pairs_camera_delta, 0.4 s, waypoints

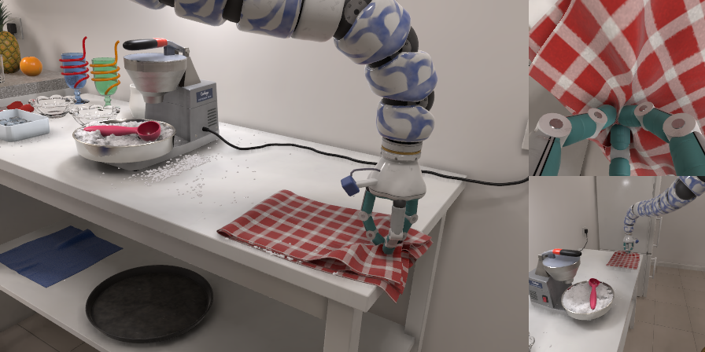R 201 110 801, -3 93 36, 6 -36 93, 3, tips 0 -9 146, 8 5 144, -6 7 145. Camera 406, 3 -93 -36

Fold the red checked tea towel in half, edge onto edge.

position x=-5 y=-43 z=-12 rotation rx=+0.4 ry=-2.2 rz=-1.1 grip=+35 thumb thumb_x=+0 thumb_y=+30 thumb_z=-23 index index_x=-33 index_y=-20 index_z=-32 middle middle_x=+33 middle_y=-22 middle_z=-34
